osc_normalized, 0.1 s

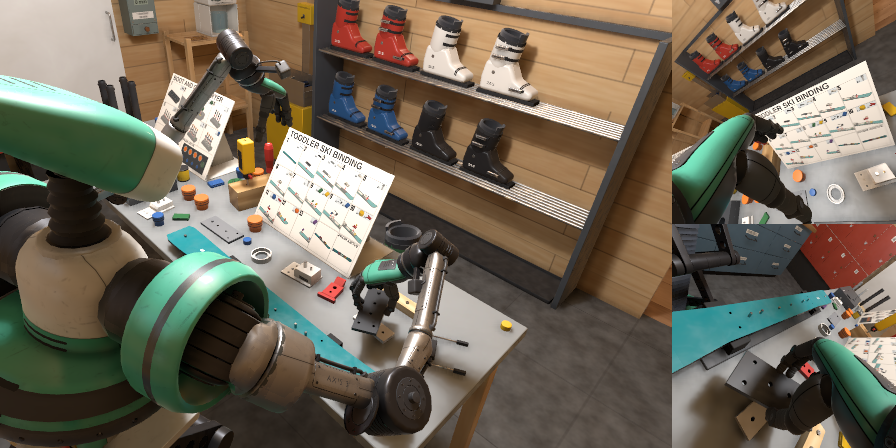R 480 -269 91, 2 5 -100, -14 99 5, 47, tips 14 13 124, 24 73 126, 6 76 125, -10 42 57, -22 42 52. L 591 67 396, 0 0 -100, -100 0 0, 96, tips 15 12 123, 21 -106 124, 4 -106 125, -13 -107 122, -28 -104 102. Base. Camera -255 -528 817, 75 37 -55, 47 -88 5

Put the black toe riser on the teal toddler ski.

[-0.034, 0.043, 0.006, -0.001, -0.010, 0.088, 0.34, 0.000, 0.000, 0.000, 0.000, 0.000, 0.000, 0.000, 0.000, 0.000, 0.000, 0.000, 0.000, 0.000, 0.000, 0.000, 0.000, 0.000, 0.000, 0.000, 0.000, 0.000, -1.00, 0.000, 0.000, 0.000, 0.000, 0.000, 0.000, 0.000, 0.000, 0.000, 0.000, 0.000, 0.000, 0.000, 0.000, 0.000, 0.000, 0.000, 0.000]
